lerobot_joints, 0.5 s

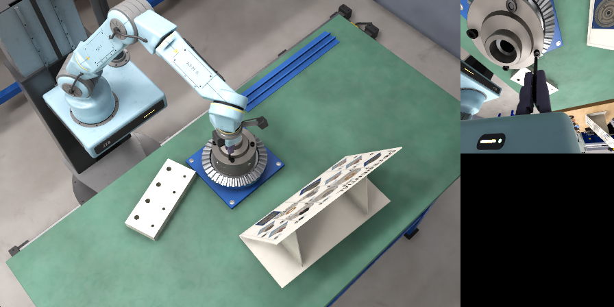R joints -33 33 -25 82 -146 -79 -48, 596 156 193, 2 -5 -100, 98 -22 3, 5. Torso joints 490. Base. Camera 1176 -290 1453, -39 30 -87, 66 75 -4
{"j1.pos": -32.6, "j2.pos": 33.2, "j3.pos": -24.8, "j4.pos": 81.9, "j5.pos": -146.1, "j6.pos": -79.3, "j7.pos": -47.6, "grip.pos": 7, "t1.pos": 489.6, "forward.pos": 0.0, "left.pos": 0.0, "turn_left.pos": 0.0}

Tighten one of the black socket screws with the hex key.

{"j1.pos": -33.9, "j2.pos": 34.0, "j3.pos": -26.8, "j4.pos": 81.5, "j5.pos": -144.8, "j6.pos": -80.3, "j7.pos": -38.9, "grip.pos": 0, "t1.pos": 489.5, "forward.pos": 0.0, "left.pos": 0.0, "turn_left.pos": 0.0}
